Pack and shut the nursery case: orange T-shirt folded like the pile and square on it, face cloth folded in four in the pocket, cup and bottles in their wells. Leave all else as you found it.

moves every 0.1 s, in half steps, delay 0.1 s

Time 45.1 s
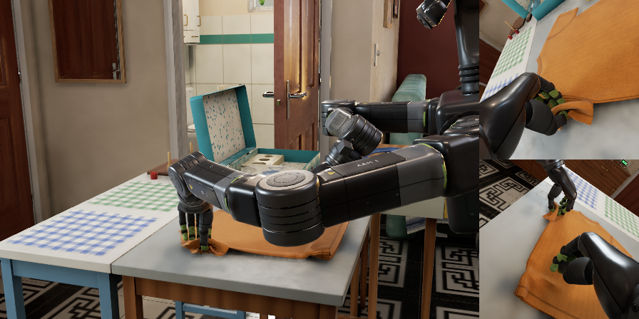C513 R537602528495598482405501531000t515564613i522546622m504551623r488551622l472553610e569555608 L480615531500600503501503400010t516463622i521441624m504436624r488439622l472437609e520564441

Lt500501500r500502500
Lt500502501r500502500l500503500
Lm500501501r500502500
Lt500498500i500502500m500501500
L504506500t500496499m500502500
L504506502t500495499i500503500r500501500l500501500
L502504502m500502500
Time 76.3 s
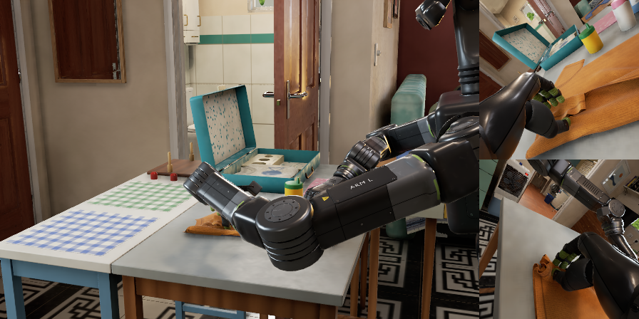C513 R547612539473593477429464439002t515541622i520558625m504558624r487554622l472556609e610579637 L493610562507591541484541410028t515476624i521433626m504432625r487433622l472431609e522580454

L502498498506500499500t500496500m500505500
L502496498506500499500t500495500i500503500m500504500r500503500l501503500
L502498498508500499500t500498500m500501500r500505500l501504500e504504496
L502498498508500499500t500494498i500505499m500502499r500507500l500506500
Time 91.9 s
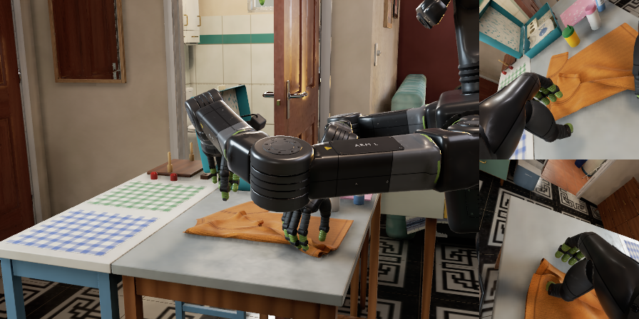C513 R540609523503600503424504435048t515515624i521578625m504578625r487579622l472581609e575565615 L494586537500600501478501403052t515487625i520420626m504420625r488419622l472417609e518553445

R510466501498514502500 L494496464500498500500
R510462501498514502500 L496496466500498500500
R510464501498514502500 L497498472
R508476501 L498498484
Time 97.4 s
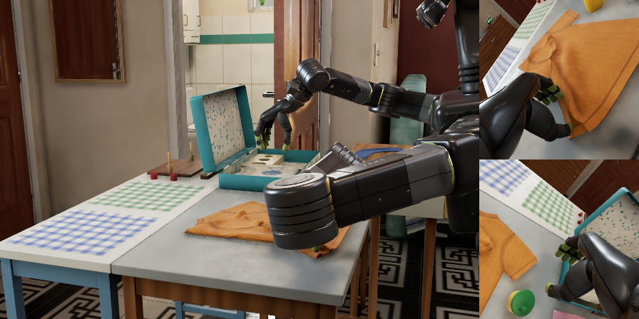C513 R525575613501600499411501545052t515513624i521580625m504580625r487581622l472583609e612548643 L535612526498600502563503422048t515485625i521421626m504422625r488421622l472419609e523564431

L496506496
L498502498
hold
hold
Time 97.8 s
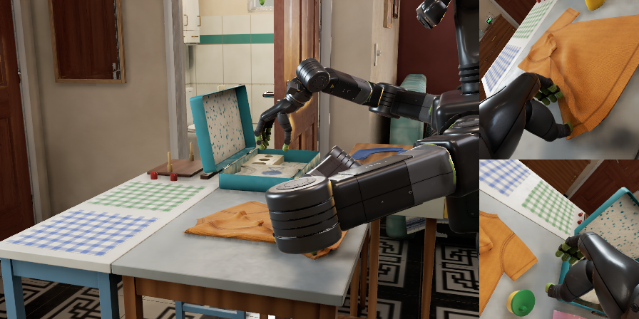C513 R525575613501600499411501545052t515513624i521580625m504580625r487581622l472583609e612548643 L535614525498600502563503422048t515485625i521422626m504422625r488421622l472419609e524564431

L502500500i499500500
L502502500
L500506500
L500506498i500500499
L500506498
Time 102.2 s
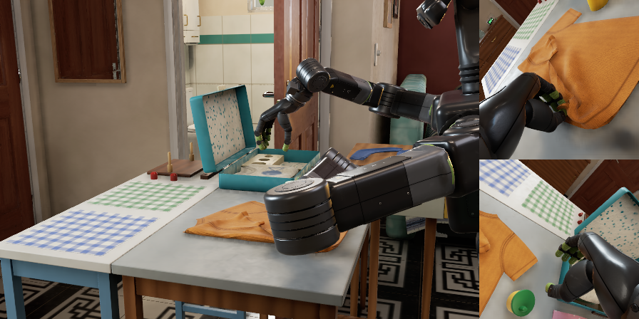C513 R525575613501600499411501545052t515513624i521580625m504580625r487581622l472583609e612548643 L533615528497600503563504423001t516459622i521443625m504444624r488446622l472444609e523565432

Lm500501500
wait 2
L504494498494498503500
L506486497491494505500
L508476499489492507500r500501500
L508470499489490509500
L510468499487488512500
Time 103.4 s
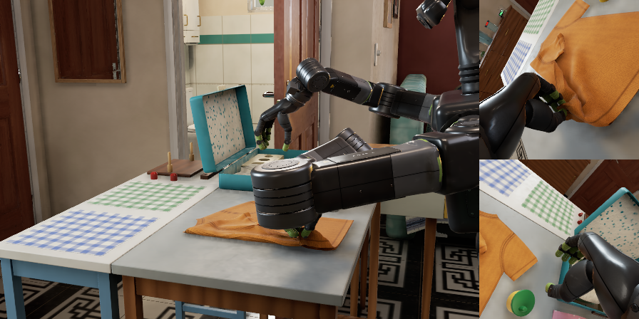C513 R525575613501600499411501545052t515513624i521580625m504580625r487581622l472583609e612548643 L535606527487598486573500432001t516459622i521443625m504444624r488447622l472444609e517559452

L518476514483484512500e491446594
L518480516483484512500e498442591
L516486516483486512500e506446586
L516490516483486512500e512450583
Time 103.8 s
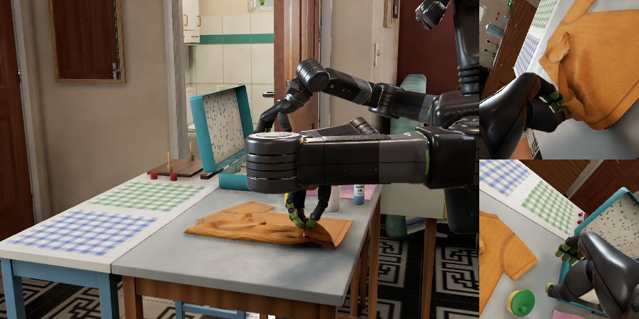C513 R525575613501600499411501545052t515513624i521580625m504580625r487581622l472583609e612548643 L538602530481595473580499440001t516459622i521443625m504444624r488447622l472444609e516548470

L516496516485488510500e515454579
L514498519485488510500e516462573
L512498519487488508500e520474566
L512496519489490507500e521478558
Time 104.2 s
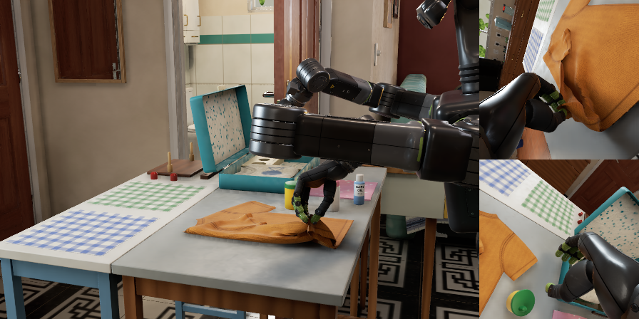C513 R525576613501600499411501545052t515513624i521580625m504580625r487581622l472583609e612549643 L540601533477590463585499447001t516459622i521443625m504444624r488447622l472444609e519542482

L512500515491492505500e518484548
L507500507494496505500e511490529
hold
L502496498500500500500
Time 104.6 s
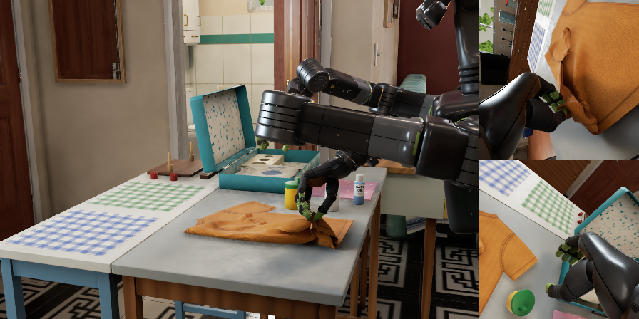C513 R525575613501600499411501545052t515513624i521580625m504580625r487581622l472583609e612548643 L542601536476586455588499452001t516459622i521443625m504444624r488447622l472444609e522538492

hold
L502498498
hold
hold
L504500502498500500500e505494509
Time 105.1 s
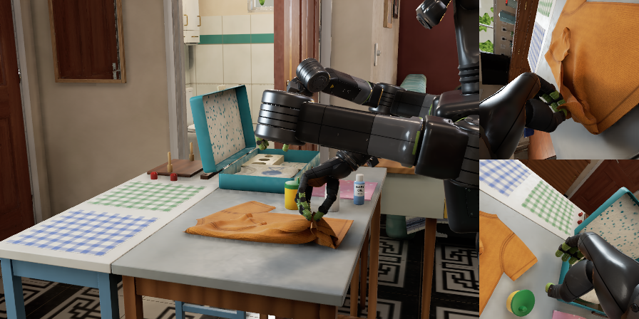C513 R525575613501600499411501545052t515513624i521580625m504580625r487581622l472583609e612548643 L542601536476586455588499452001t516459622i521443625m504444624r488447622l472444609e522538491

L507500505498498502500e510488521
L511502511496496504500e516484530
L514504513494496503500e518486534
L512504513494494503500
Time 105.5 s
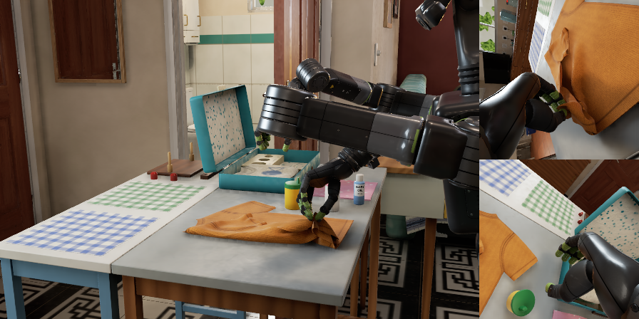C513 R525575613501600499411501545052t515513624i521580625m504580625r487581622l472583609e611549643 L544601538476585453588499453001t516459622i521443625m504444624r488447622l472444609e524536495

L511510511494494503500
L512510513494494505500
L512512515493496505500
R502496498 L512514513493496505500e520506536
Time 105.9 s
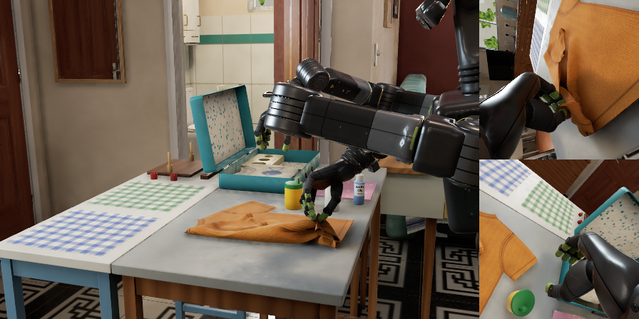C513 R525575613501600499411501545052t515513624i521580625m504580625r487581622l472583609e611548643 L546604541475581447590500457001t516459622i521443625m504444624r488447622l472444609e528537503

L511516511492496503500e522502534
L509516511492494503500e522504532
L507518511492496503500e520508530
L507520509492496503500e517510528
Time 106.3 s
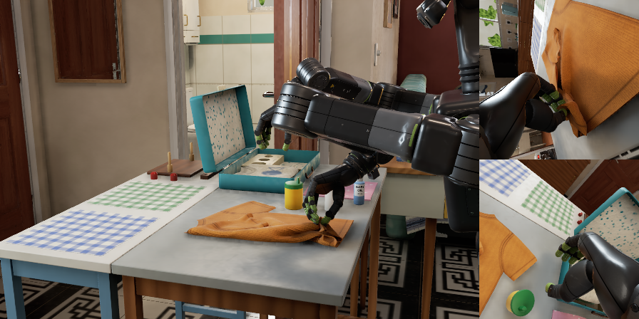C513 R525575613501600499411501545052t515513624i521580625m504580625r487581622l472583609e612548643 L548607543476578442592499460001t516459622i521443625m504444624r488447622l472444609e531537508

L505518507494496503500
L505516507494496503500
L507516505494498503500
L506510503
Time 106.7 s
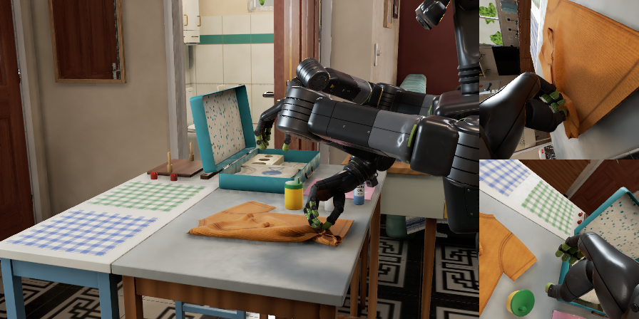C513 R525575613501600499411501545052t515513624i521580625m504580625r487581622l472583609e611548643 L549611545476574438593499463001t515459622i521443625m504444624r488447622l472444609e535540514

hold
hold
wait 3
L500498496
hold
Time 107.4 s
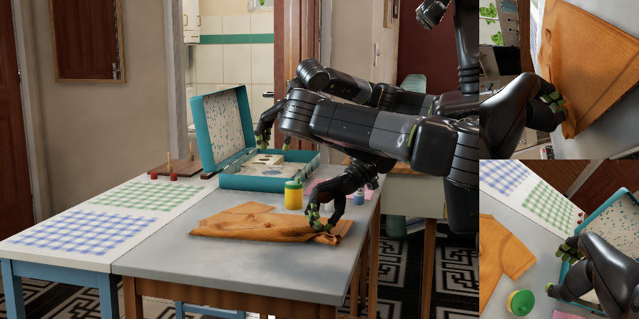C513 R525575613501600499411501545052t515513624i521580625m504580625r487581622l472583609e611548643 L549612545475574437593499462001t515459622i521443625m504444624r488447622l472444609e535541515

hold
hold
L504500496e504494504
L507500493t500500501i500501499m500499500r499497500l500497500e507494505
L511498493t500507502i500496501m500495501r499492500l500492500e507494507
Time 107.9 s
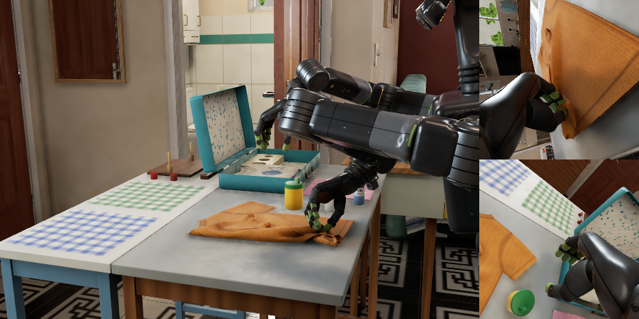C513 R525575613501600499411501545052t515513624i521580625m504580625r487581622l472583609e611548643 L549612545475574437593499462001t515459622i521443625m504444624r488447622l472444609e536540515

L511496495500498502500t500509502r500491500e507498507
L510496497t500514501i500490501m500490501r500491500l500490500e507498507
L510496499t500505500i500496500m500498500r500497500l500497500e507496505
L510498499t500506500i500494500m500494500r500494500l500494500e505498506
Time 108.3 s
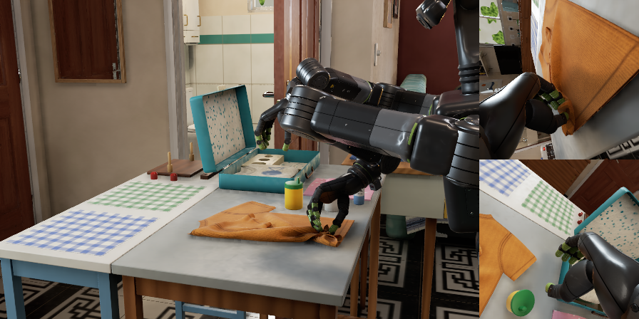C513 R525575613501600499411501545052t515513624i521580625m504580625r487581622l472583609e612548643 L551611545475574437593500463019t515470624i521436626m504436625r487437622l472434609e537539516

L510496503502500500500t500501500i500499500m500499500r500497500l501498500e505498506
L511496505t500507500i500494500m500493500r500492500l501492500e505498506
L511492505504500498500t500502500i500499500m500498500r500498500l500498500
L508492503504500498500t500507500i500494500m500493500r500493500l500493500
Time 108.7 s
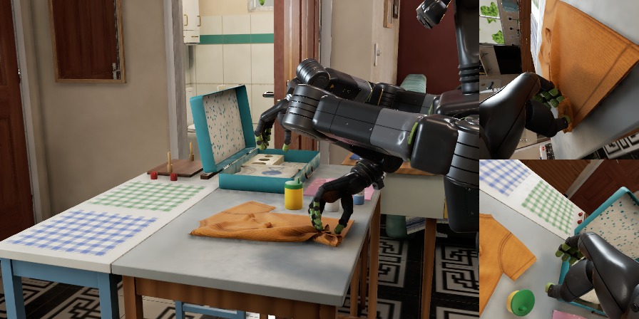C513 R525575613501600499411501545052t515513624i521580625m504580625r487581622l472583609e612548643 L553611545475574438593500463025t515473624i521433626m504433625r487432622l473430609e538539517

L506490499506500497500t500502500i500498500m500498500r500498500l500499500
L502486498510502497500t500507500i500493500m500493500r500493500l500493500
L500480496513506494500t500507500i500494500m500494500r500494500l500494500e479496476
L495474494517508492500e470500463
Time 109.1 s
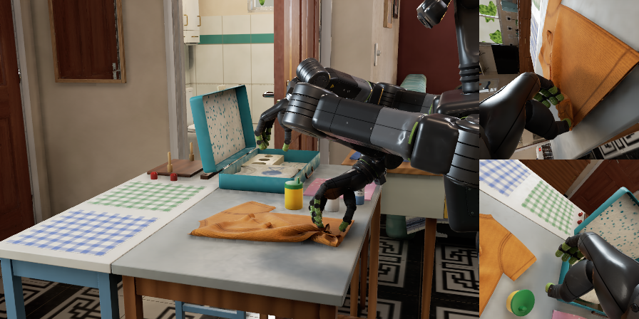C513 R525575613501600499411501545052t515513624i521580625m504580625r487581622l472583609e612548643 L554610546477577441593500463036t515478624i521428626m504428625r487427622l472425609e537538516

L493470493523510489500t500501500i500499500m500499500r500499500l500499500e462504450
L489464493527512489500t500501500i500499500m500499500r500499500l500499500e461492442
L487464493527514487500i500499500e462482436
L485466494525514487500e473466439
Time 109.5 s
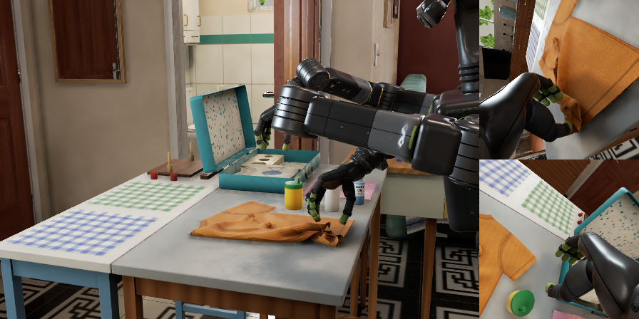C513 R525575613500600499411501545052t515513624i521580625m504580625r487581622l472583609e612548643 L553604546478587455590500456045t515483624i521423626m504423625r487422622l472420609e530537507

L487468493523512489500e479456440
L489472491521512490500e481466440
L487474491519510488500e479482436
L483476490519510488500
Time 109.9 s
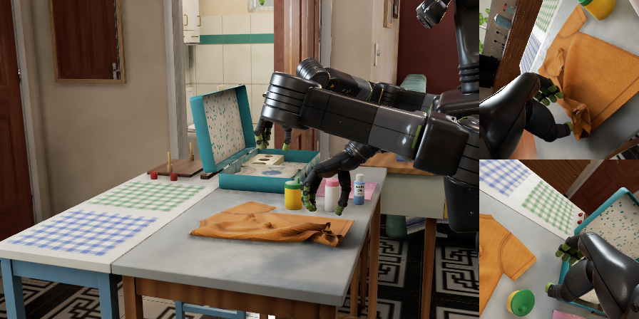C513 R525575613500600499411501545052t515513624i521580625m504580625r487581622l472583609e612548643 L550598546483595473585500447047t515484624i521422626m504422625r487422622l472419609e524530491

L479476488517510488500
L479476488517512488500
L479476490517512488500
L479476488517510488500
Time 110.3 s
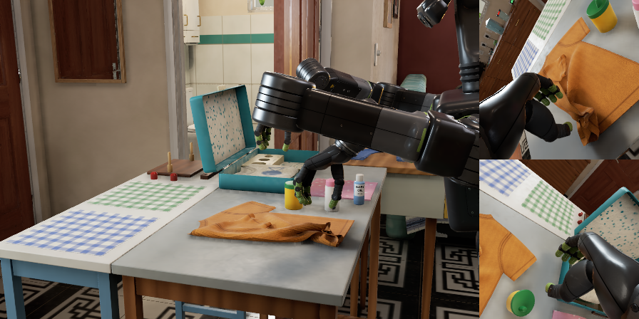C513 R525575613501600499411501545052t515513624i521580625m504580625r487581622l472583609e612548643 L546594544490598486581500441047t515484624i521422626m504422625r487422622l472419609e520530476

L476474485517510488500e487524419
L476476485515510488500e489528419
L476480485513510488500
L483484490509508493500
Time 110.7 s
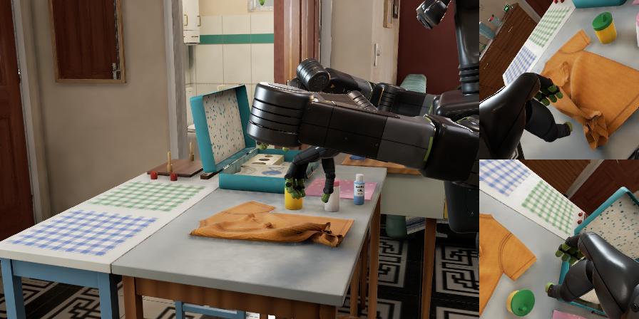C513 R525575613501600499411501545052t515513624i521580625m504580625r487581622l472583609e612548643 L542590543496600496577500436047t515484624i521422626m504422625r487422622l472419609e518534463

hold
hold
hold
hold
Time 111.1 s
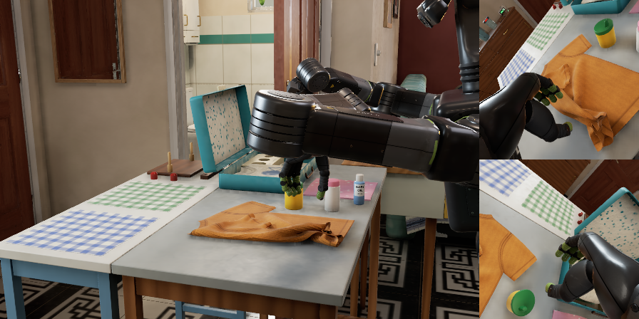C513 R525575613501600499411501545052t515513624i521580625m504580625r487581622l472583609e612548643 L540588542500600500574500433047t515484624i521422626m504422625r487422622l472419609e518535457

R504496483500496500500t500501500i500499500r500499500 L504498496500502500500m500501500l500501500
R507496469500490500500i499500500l500499500 L505498493500506500500i500501500r500501500l500502500
R509496459500486500500t501505500i499498500m500498500 L507498491500510500500t500495500i500503500
R511498456500484500500t500502500i500498500r500498500l500498500 L507500491500512500500t500498500m500502500r500502500
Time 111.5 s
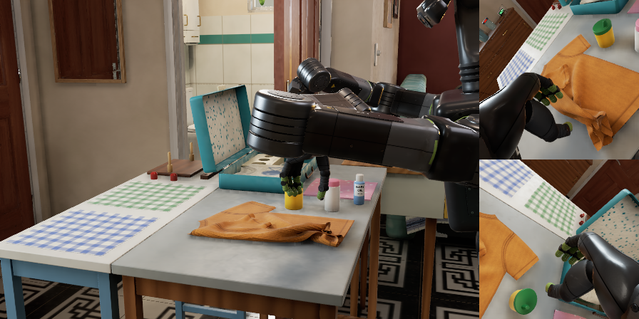C513 R525575610501600499409501542051t515514624i521580625m504580625r487580622l472583609e611548643 L540588541500600500573500432047t515484624i521422626m504423625r487422622l472420609e518535456

R513502452500482500500t500504500i500498500 L509502491500512500500t500497500r500502500l500501500
R512504450500482500500t500501500i500498500m500498500r500498500l500498500 L509504491500512500500t500493499i500504499m500503499r500503500l500502500
R514504450500480500500t500503500m500499500 L509504491500514500500t500499500i500501500m500501500
R518502450500480500500t501507499i500496500m500498499r500498500l500498500 L509506491500514500500t500496500i500503500m500502500r500503500l500503500
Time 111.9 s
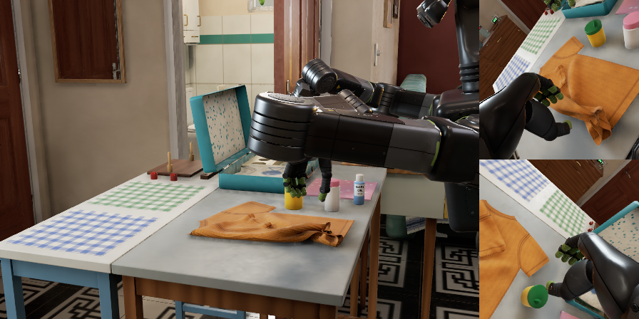C513 R528576601501600499405501531046t515517624i521578625m504578625r487579622l472581609e610548643 L542589540500600499567500426040t515480624i521426625m504425625r487424622l472422609e518536453

R522502449500480500500t500501500i501500500m500499500 L511506491500516500500t500501500i500501500l500502500
R524504449500480498500t500504500i500498500m500498500r500497500l500497500 L511506491500516500500t500498500m500501500r500503500l500503500
R527508451500478498500t499497500 L511506493500516500500t500494499i500504499m500502499
R527512453500478500500t500502500m501500500r500497500l500497500 L509510495500516500500t500498500i500502500m500504500r500503500l500503500
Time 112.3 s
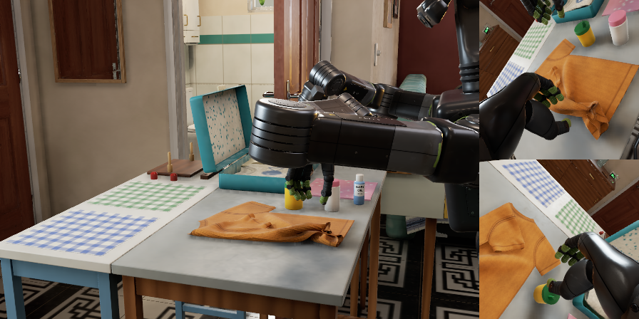C513 R532577590501600500401501516040t515521624i521576625m504576625r487576622l472578609e609549642 L543590538499600499558500418035t515477624i521428625m504426625r487427622l472425609e518538449

R533518452500478502500t500506499i500496500m500499500 L509512495500518500500t500498500m500501500
R537522451500478502500t500501500i500497500m500496500r500497500l500498500 L509512495500518500500t500502501m500501501r500502500
R543530451500478500500t500502500i500499500m500498500 L509510493500516500500i500499500r500502500l500502500
R547536452500478500500t500499501i500499500m500499500r500498500l500498500 L507510495502516500500t500497500i500502500m500502500r500503500l500503500
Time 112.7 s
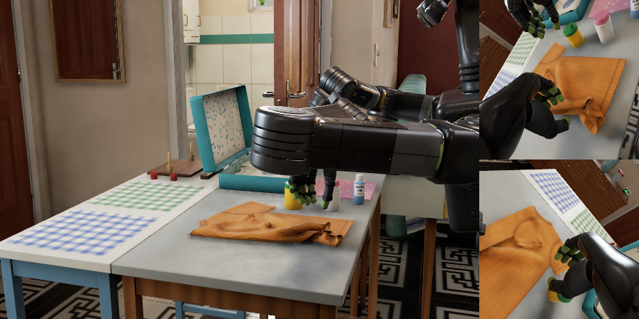C513 R539581581500600500400500500034t515524624i521572625m504573625r487573622l472575609e610552643 L545593538499600499547500412031t515475624i521430625m504428625r487430622l472428609e518541447

R547542456500480502500r500498500 L507510495502518500500t500499500i500501500r500502500
R544546461498480502500t500504500i500497500m500498500l500498500 L508512497500518500500t500498500i500501500r500503500l500503500
R537546470498482500500t500501500i500501500m500499500 L508512499500516500500t500495499i500502500m500502500
R531544476500484500500t500505499i500498500m500498500 L506514501500516500500t500496500i500504500m500505500r500503500l501503500e500504496
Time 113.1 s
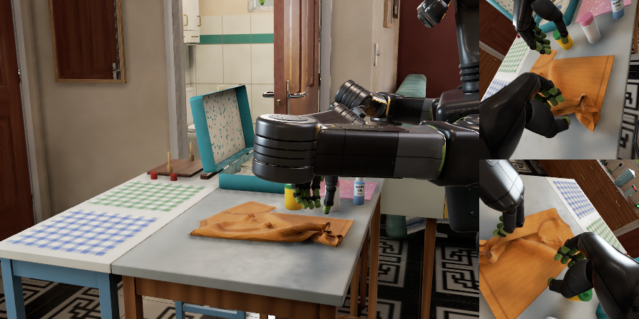C513 R548590572499600500401499486032t515525624i521570625m504572625r487571622l472573609e613557644 L546596537499600500536500407028t515474624i521431625m504430625r487433622l472431609e519543444

R526542483500488500500t500498500i500499500m500498500 L506516501500516500500
R521544488500490500500e517520504 L506518503500514500500t500498501i500504500m500505500r500503500l500503500
R515544492500492500500 L508518503500514500500t500499500i501500500m500501500r500502500l500502500
R513546494500492500500 L510520503500514500500t500495499i500503500m500501500r500502500l500502500
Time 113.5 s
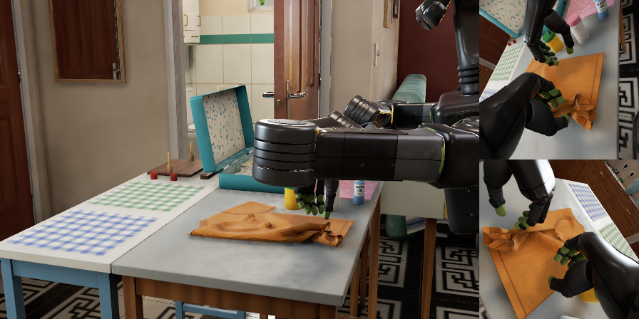C513 R552599569499600500403499477030t515525624i521570625m504570625r487571622l472573609e616561644 L547599538499600500526500404019t515470624i521435625m504436625r487436622l472434609e518545444

R512546497500492500500 L508520503500512500500t500498500i500503500m500503500
R508544499500494500500 L504516504500512500500t500497500i500502500m500501500r500502500l500502500
R506540499500496500500 L504512504500510500500t500501500i500501500m500502500
R504536498 L504512502500508500500t500499500i500501500
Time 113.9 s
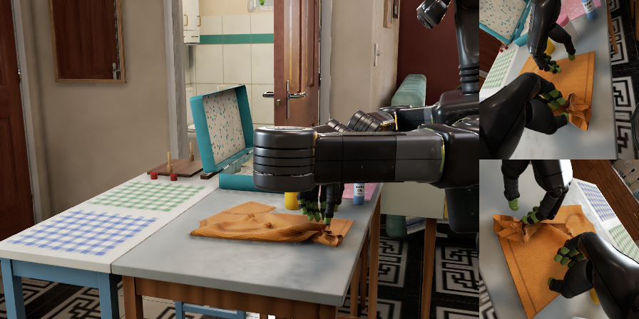C513 R554609569500600500404500473031t515524624i521569625m504570625r487571622l472573609e619566644 L549603539499600499517499401014t515467624i521438625m504438625r487438622l472436609e518547444

R502520496500498500500 L504506502502506500500t500495498i500503499m500502499
L502502500t499500500i499500500m500501500
Lt500497499i500502499m500501499
Lt500494498i500503499m500502499
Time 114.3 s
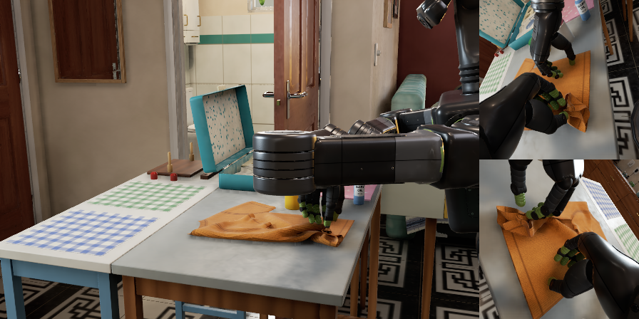C513 R554613569500600500404500472031t515524624i521569625m504570625r487571622l472573609e620567644 L549605539499600500514500401010t515464623i521440625m504439625r487439622l472437609e518548444

R502498500 Lt501491498i500504499
R502500500 Lm500502500
R502502500
R502504498 Lt499510503i500497502m500499502
